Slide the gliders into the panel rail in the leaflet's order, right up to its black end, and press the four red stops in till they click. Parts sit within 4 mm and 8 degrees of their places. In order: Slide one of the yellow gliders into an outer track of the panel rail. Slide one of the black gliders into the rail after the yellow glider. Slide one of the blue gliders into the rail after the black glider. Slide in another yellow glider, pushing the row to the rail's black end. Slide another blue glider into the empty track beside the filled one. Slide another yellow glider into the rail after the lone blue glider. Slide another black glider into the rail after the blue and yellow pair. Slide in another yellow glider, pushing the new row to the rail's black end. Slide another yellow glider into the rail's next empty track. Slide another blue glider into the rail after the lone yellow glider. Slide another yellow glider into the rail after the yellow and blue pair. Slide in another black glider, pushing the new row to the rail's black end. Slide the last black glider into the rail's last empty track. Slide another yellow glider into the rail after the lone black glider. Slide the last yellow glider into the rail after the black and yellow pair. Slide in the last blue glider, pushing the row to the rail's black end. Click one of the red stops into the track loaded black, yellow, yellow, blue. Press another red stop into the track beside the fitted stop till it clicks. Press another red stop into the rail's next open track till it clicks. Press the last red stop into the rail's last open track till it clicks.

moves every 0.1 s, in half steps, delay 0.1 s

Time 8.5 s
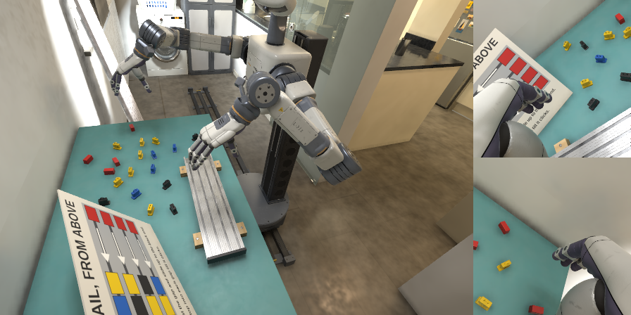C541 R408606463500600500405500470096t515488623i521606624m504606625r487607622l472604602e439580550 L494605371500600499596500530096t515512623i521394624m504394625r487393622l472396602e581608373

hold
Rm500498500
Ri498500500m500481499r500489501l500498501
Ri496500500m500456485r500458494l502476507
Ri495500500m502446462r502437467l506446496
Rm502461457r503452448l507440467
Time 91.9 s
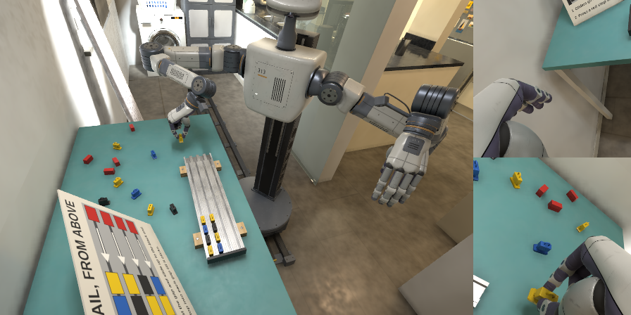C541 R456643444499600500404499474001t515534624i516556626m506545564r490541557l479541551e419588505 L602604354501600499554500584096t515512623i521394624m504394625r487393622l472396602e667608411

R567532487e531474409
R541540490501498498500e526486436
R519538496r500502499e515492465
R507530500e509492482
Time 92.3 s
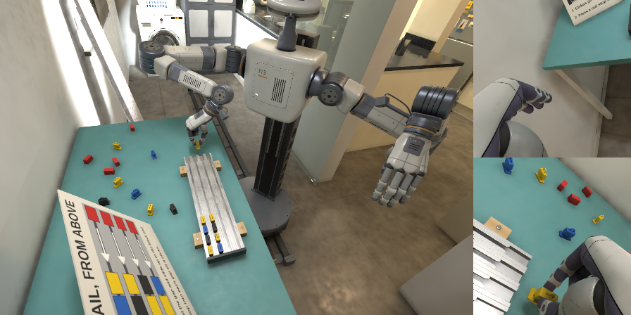C541 R471648441499600500404499472001t515534624i516556626m506545563r490542556l478542551e425582485 L602605354501600499554500584096t515512623i521394624m504394625r487393622l472396602e667608411

R502516501
R500506500
hold
hold
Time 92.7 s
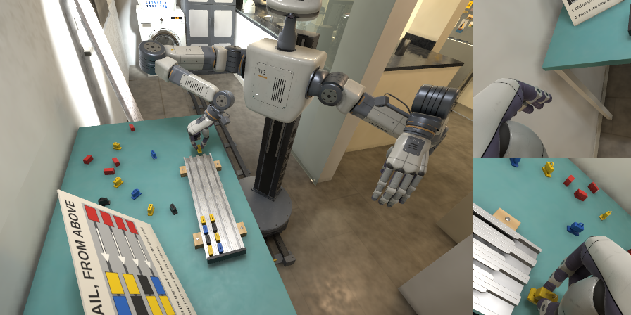C541 R472652441499600500404499471001t515534624i516556626m506545563r490543556l478542550e426581482 L602605354501600499554500584096t515512623i521394624m504394625r487393622l472396602e667608411

R504504490e504494490
R508508479e513488475
R512508470e519476465
R511508467
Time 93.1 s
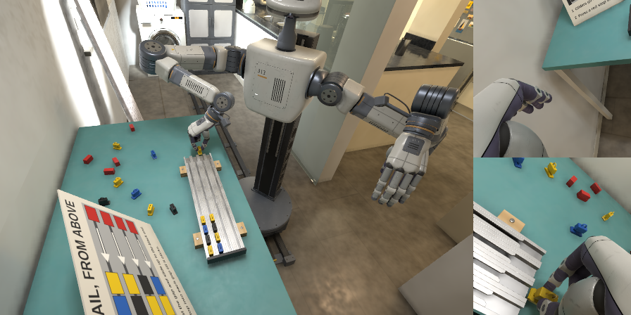C541 R473653438499600500404499471001t515534624i516556626m506545563r490543556l478542550e427580480 L602604354501600499554500584096t515512623i521394624m504394625r487393622l472396602e667608411

R511510464
R510512461
R511510455
R512508454
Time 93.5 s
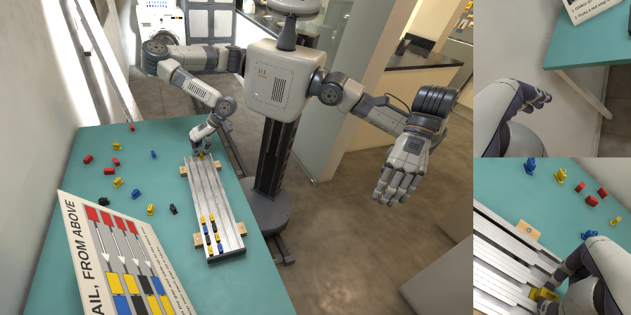C541 R475654431499600500404499471001t515534624i516556626m506545563r490543556l478542550e431578474 L602604354501600499554500584096t515512623i521394624m504394625r487393622l472396602e667608411

R514506452
R513504456t502510497i502490497
R509502470t501503499i501497499
R505500484t500499500i500501500
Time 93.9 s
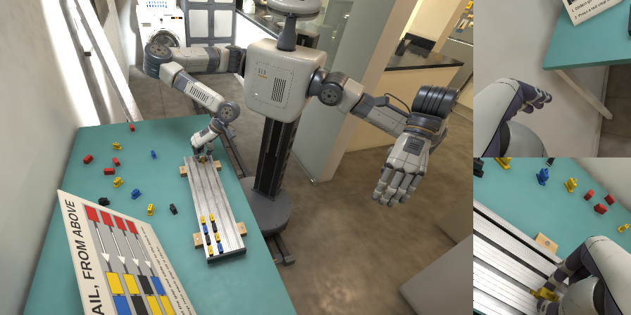C541 R478654423499600500404499471001t515534624i516556626m506545563r490543556l478542550e435579468 L602605354501600499554500584096t515512623i521394624m504394625r487393622l472396602e667608411

Rt500497500i499503500
Rt500495500i499505500
Rt500491500i499512499m500499505r500498504l501498502
Rt500495500i499509500m500499504l500498505
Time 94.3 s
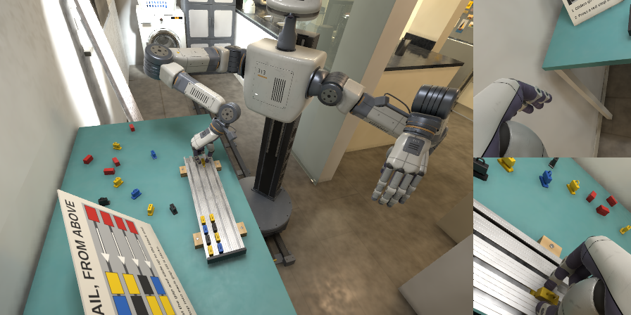C541 R478654421499600500404499471008t515529624i516560626m506545563r490543556l478541551e435579467 L602605354501600499554500584096t515512623i521394624m504394625r487393622l472396602e667608411

Rt500499500m500499507r500498507l500499504
Rm500500505r500500504l500499506
Rm500501504r500500504
R500492500m500500502
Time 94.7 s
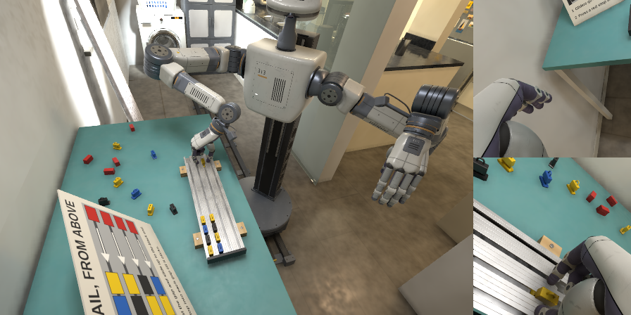C541 R478654422499600500404499471014t515526624i515568626m506543571r490541563l478539557e435579467 L602605354501600499554500584096t515512623i521394624m504394625r487393622l472396602e667608411

R499482502m500500502r500500502
R491470504500498500500m500500502l501500501
R474464507500496500500m500500502r500499501
R446466516500492500500r500499501
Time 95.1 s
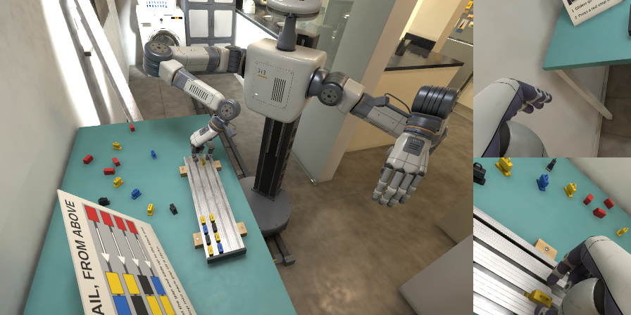C541 R477651422499600500404499470014t515526624i515568626m507543573r490541565l479539559e435577468 L602605353501600499554500584096t515512623i521394624m504394625r487393622l472396602e667608411

R420474526500488500500
R399484534500484500500
R391492538500482500500
R385498537500482500500
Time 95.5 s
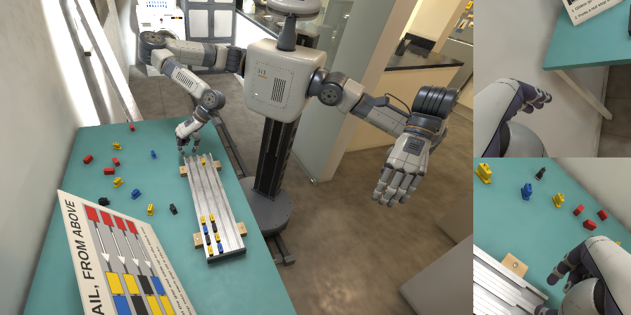C541 R461646427499600500407499462014t515526624i515568626m507543574r490540566l479539560e426573484 L602605354501600499554500584096t515512623i521394624m504394625r487393622l472396602e667608411

R383500536500482500500
R384500534500482500500e480510634
R388500536500482500500
R399500534500484500500
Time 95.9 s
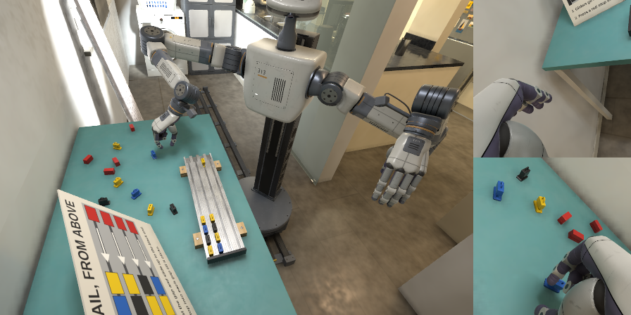C541 R439646434500600500413500451014t515526624i515568626m507543574r490540566l479539560e419575511 L602604354500600499554500584096t515512623i521394624m504394625r487393622l472396602e667608411

R415502530499486502500
R441502520499490502500
R465504511
R483502504500498500500
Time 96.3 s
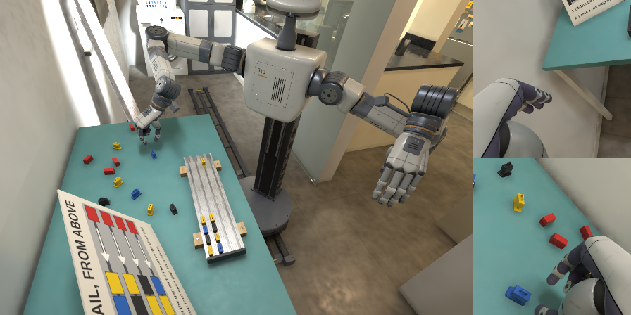C541 R423646439500600500417500444014t515526624i515568626m507543574r490540566l479539560e420579531 L602604354501600499554500584096t515512623i521394624m504394625r487393622l472396602e667608411

hold
R500500500
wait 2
R508514491
R516530482
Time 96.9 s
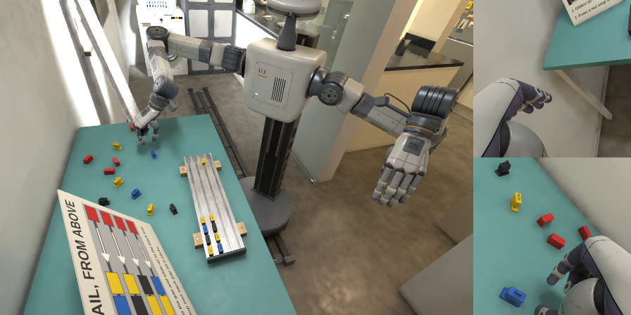C541 R422646439500600500417500444014t515526624i515568626m507543574r490540566l479539560e420579531 L602605354501600499554500584096t515512623i521394624m504394625r487393622l472396602e667608411

R518546478
R515552479
R508544486
R506530494t500505500i500494500e499502478
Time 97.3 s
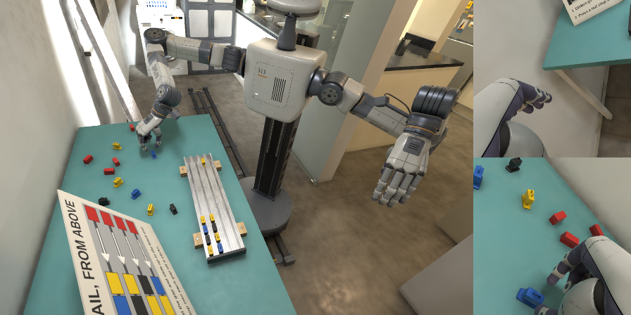C541 R425654436500600500417500444014t515526624i515568626m507543574r490540566l479539560e419580524 L602605353501600499554500584096t515512623i521394624m504394625r487393622l472396602e667608411

R500516500
R500506500t500505500i501493500
R500502500t500504500i501493500
Rt500504500i501493500
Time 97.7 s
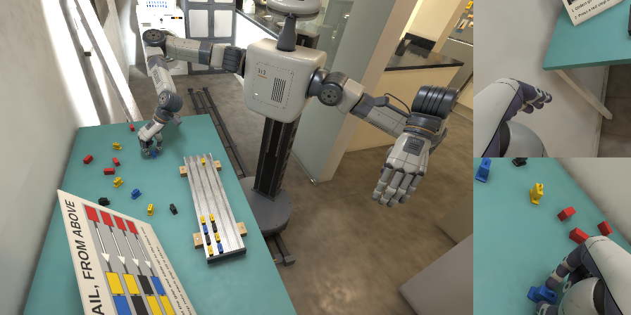C541 R426658435500600500417500444006t515531624i515562626m507543574r490540566l479539560e418581522 L602605354501600499554500584096t515512623i521394624m504394625r487393622l472396602e667608411

Rt500504500i501493500
Rt500501500i500496499
Rt501506498i501492497m500500499r500500499l500501499
R500500500t501512496i502488495m500500497r500500497l500500497
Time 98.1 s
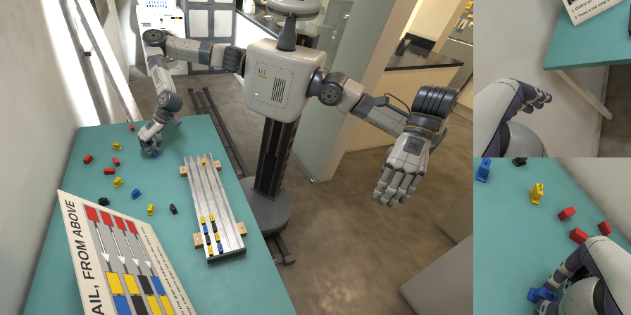C541 R426658435500600500417500444002t515533625i516557627m507543574r490540566l479539560e418581522 L602605354501600499554500584096t515512623i521394624m504394625r487393622l472396602e667608411

R500486500t501514495i502488495l501500497
R503468499t501515495i502487495m500500497r500500497l501500497
R513448501500502500500m500500497r500500497l501501497
R530438505500504500500t502513496m500500497r500500497 L502500501
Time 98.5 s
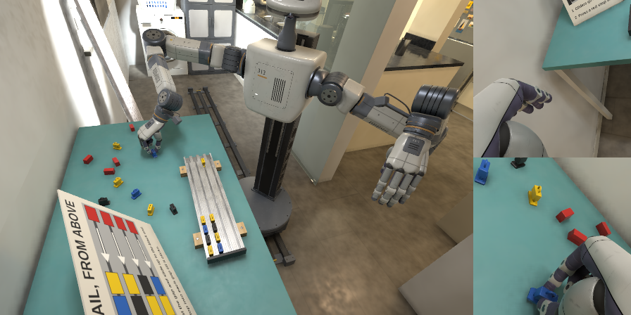C541 R426656435500600500417500444000t515534624i516556626m507543571r490540563l479539556e419580523 L602605354501600499554500584096t515512623i521394624m504394625r487393622l472396602e667608411

R557440507500510500500m500500497r500500497l500500498
R579452509500516500500m500500497r500501497l500500498
R601474511500520500500
R613492512500522500500m500500497r500501498l500501498e507476405
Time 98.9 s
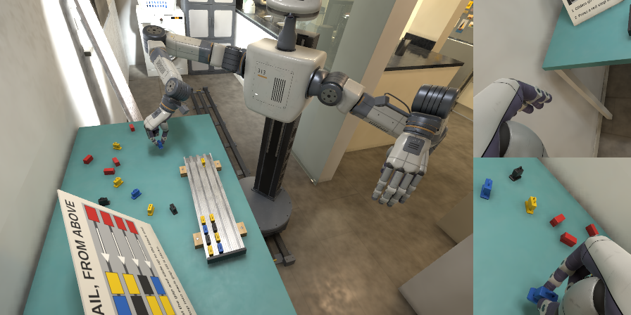C541 R436644436500600499414499449001t515534624i516556626m507544567r490540559l479540553e419576520 L602604354501600499554500584096t515512623i521394624m504394625r487393622l472396602e667608411

R616502514503522499500e513478388
R615504515503522499500e522482377
R606512515501520498500m500501498r499501499l500501499e530494380
R594522512500518500500e531508385
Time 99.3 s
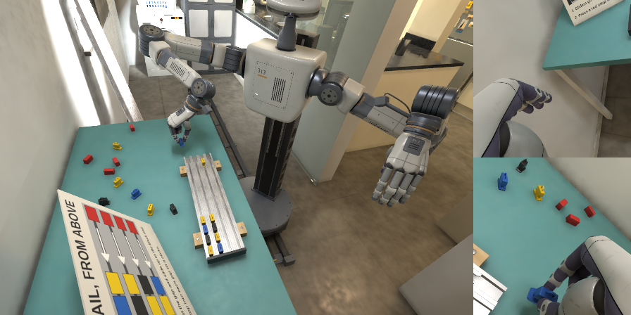C541 R457643439499600500408499462001t515534624i516556626m507544564r491541557l479541551e421572501 L602605354501600499554500584096t515512623i521394624m504394625r487393622l472396602e667608411

R566534508500514500500e527520411
R539540505
R517538503501504498500
R506528501
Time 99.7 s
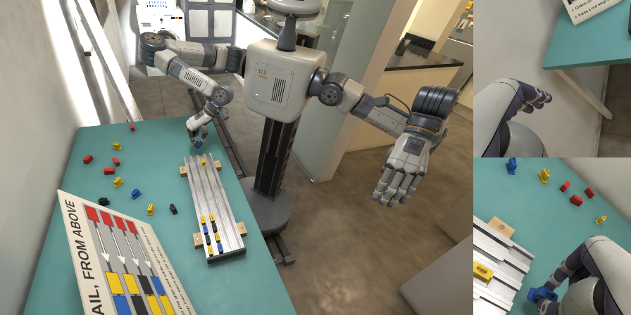C541 R471649441499600499404499471001t515534624i516556626m507545563r490542556l478541551e427575483 L602605353501600499554500584096t515512623i521394624m504394625r487393622l472396602e667608411

R500516500
hold
hold
hold
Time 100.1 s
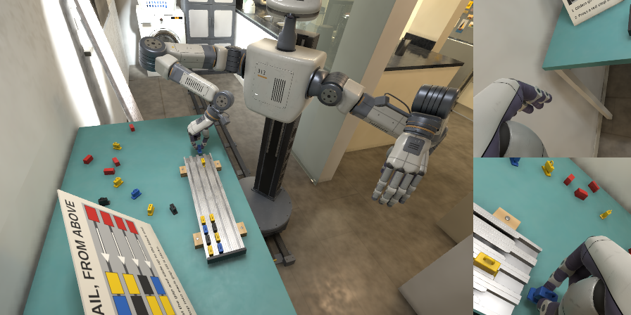C541 R472653441500600500404500472001t515534624i516556626m507545563r490542556l478541551e427577481 L602605354501600499554500584096t515512623i521394624m504394625r487393622l472396602e667608411

R502502489
R505504477
R509506470
R510508469
R511510467
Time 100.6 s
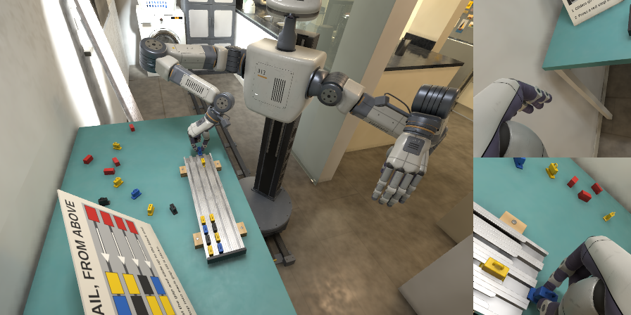C541 R473653437500600500404500471001t515534624i516556626m507545563r490542556l478541551e428578479 L602605354501600499554500584096t515512623i521394624m504394625r487393622l472396602e667608411

R513512464
R515508457
R515506453
R515504453
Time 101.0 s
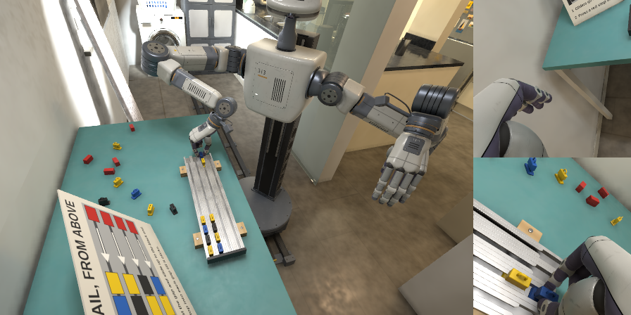C541 R475655431499600500404499472001t515534624i516556626m507545563r490542556l478541551e431579473 L602604354501600499554500584096t515512623i521394624m504394625r487393622l472396602e667608411

R513500456t502510497i502490496r500501500
R509500470t501503499i501497499
R505500484t500499500i500501500r500499500
Rt499497500i499503500r500499500
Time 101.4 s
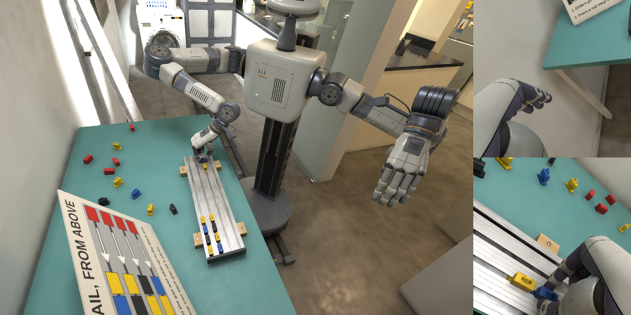C541 R478654422500600500404500472002t515534624i516556626m507545563r490543556l478541551e435579467 L602605354501600499554500584096t515512623i521394624m504394625r487393622l472396602e667608411

Rt500495500i499505500
Rt500491500i499511499m500499505r500500503l500499501
Rt500495500i499509500m500499504r500499504l500498505
Rt500498500m500499508r500499507
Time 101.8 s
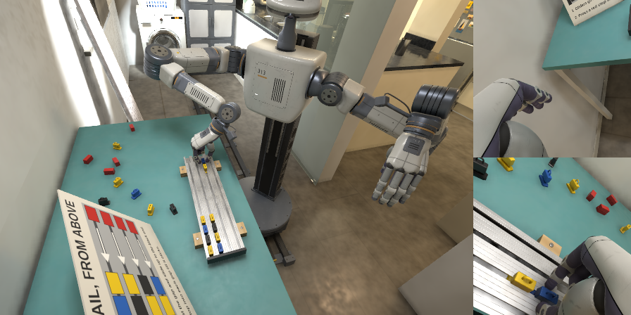C541 R478654422500600500404500471010t515528624i515563625m507544564r490541557l478541551e435579467 L602605354501600499554500584096t515512623i521394624m504394625r487393622l472396602e667608411

Ri500501500
R500494500m499501504r500500504l501500504
R500486500i500499500m499500502l501500504
R496476495m500500502r500500502l501499502
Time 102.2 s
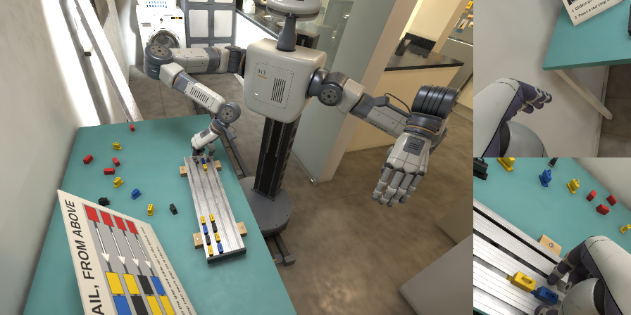C541 R478654422500600500404500471015t515526624i515568625m507543572r490540564l478539556e435579467 L602605354501600499554500584096t515512623i521394624m504394625r487393622l472396602e667608411

R488468485500502500500m500500502l500500501
R475464465500504500500
R458468443500508500500
R443478422500512500500m500500501
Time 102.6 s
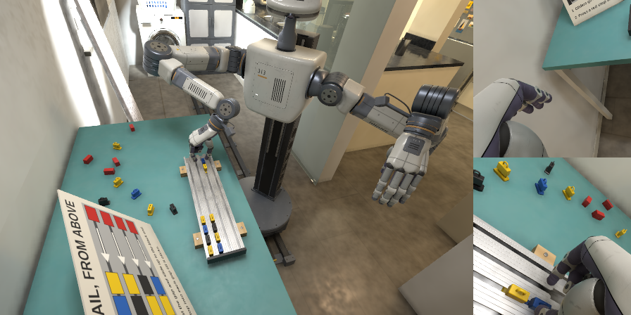C541 R476649419500600500404500473015t515526624i515568626m506543573r490540566l479539559e435576469 L602605354501600499554500584096t515512623i521394624m504394625r487393622l472396602e667608411

R431488407500514500500
R424496399500514500500
R425500394500514500500
R425502394499514502500
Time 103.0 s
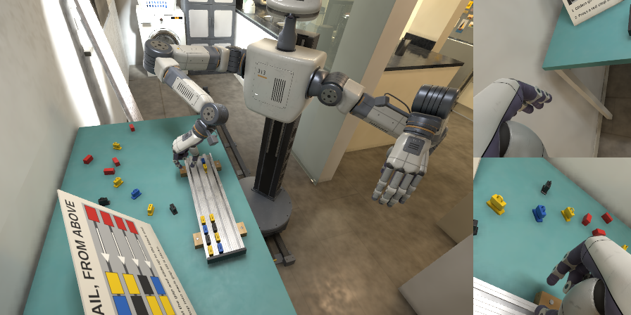C541 R463646402500600501402500481015t515526624i515568626m506543574r490540566l478539559e436575467 L602605354501600499554500584096t515512623i521394624m504394625r487393622l472396602e667608411

R424502396499514502500
R427502405499514502500
R436506418497512501500
R453506435497510501500
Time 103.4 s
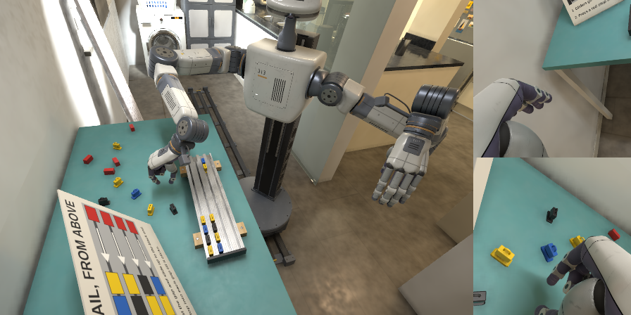C541 R449646382500600501400500491014t515526624i515568626m506543574r490540566l478539559e442578459 L602605354501600499554500584096t515512623i521394624m504394625r487393622l472396602e667608411

R468504457
R483502475499504502500
R492502490
R499502497499500502500
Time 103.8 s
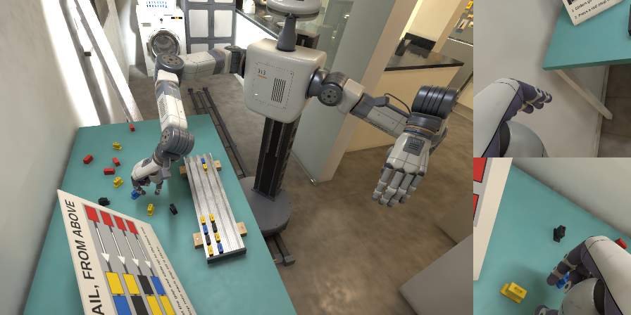C541 R441646373500600501400500495014t515526624i515568626m506543574r490540566l478539559e448582453 L602605354501600499554500584096t515512623i521394624m504394625r487393622l472396602e667608411

hold
hold
R500514488
R502530478
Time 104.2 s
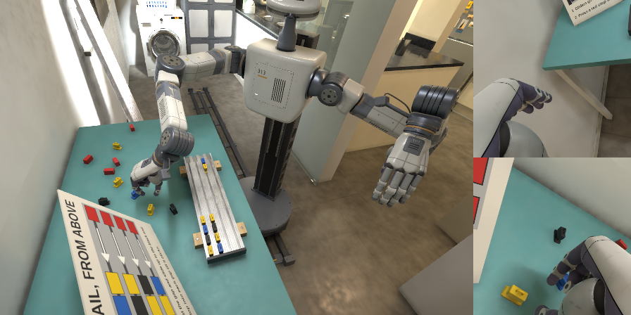C541 R441647372500600500400500496014t515526624i515568626m506543574r490540566l478539559e448582453 L602605354501600499554500584096t515512623i521394624m504394625r487393622l472396602e667608411

R504548472
R501550475
R500542486
R497526493t500505500i500494500
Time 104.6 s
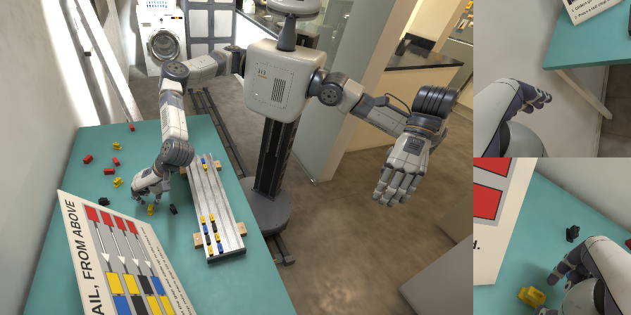C541 R442654368500600500400500496014t515526624i515568626m506543574r490540566l478539559e453587449 L602605354501600499554500584096t515512623i521394624m504394625r487393622l472396602e667608411

R498514499
Ri500494500
Rt500504500i501494500
Ri501494500
